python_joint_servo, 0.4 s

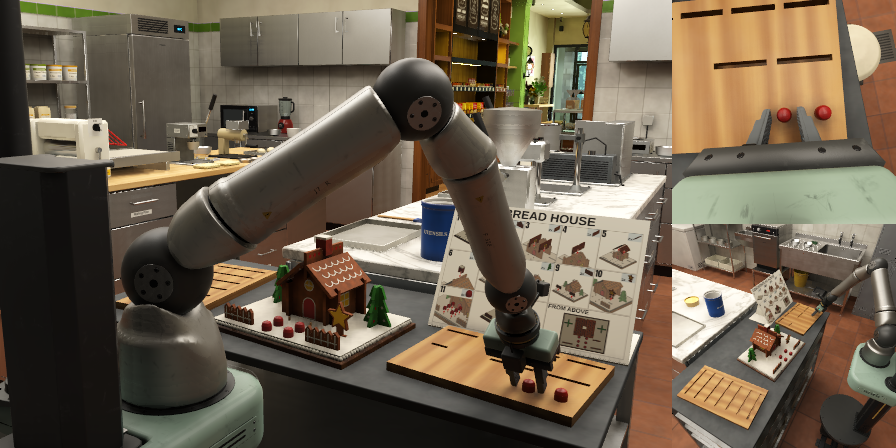R joints 64 49 26 106 11 6 -55, 511 -365 36, 49 -6 -87, -11 -99 0, 36. Torso joints 580. Base. Camera -562 -598 525, 85 49 -20, 50 -87 1
arm.servo_j([1.121, 0.858, 0.448, 1.843, 0.193, 0.105, -0.961])
arm.gripper.move(0.036)
torso.move(0.580)
base.move(0.000, 0.000, 0.000)

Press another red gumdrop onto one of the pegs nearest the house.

arm.servo_j([1.122, 0.859, 0.448, 1.843, 0.192, 0.105, -0.962])
arm.gripper.move(0.000)
